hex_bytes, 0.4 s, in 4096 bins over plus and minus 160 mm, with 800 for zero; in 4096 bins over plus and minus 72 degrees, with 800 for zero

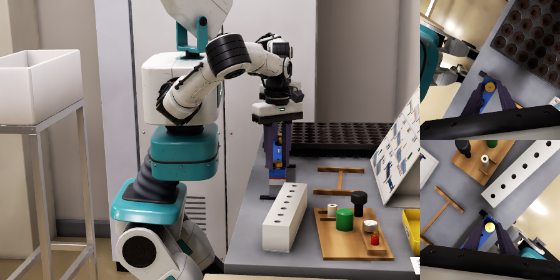R 168 511 1689, 0 100 0, -92 0 -39, 38. L 208 511 1991, 0 100 0, 86 0 52, 38. Base. Camera 615, -1 25 97, 100 3 0

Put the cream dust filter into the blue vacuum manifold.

8247F06F98007FE7E4B4D83281E6AF8038017D7B42800800800
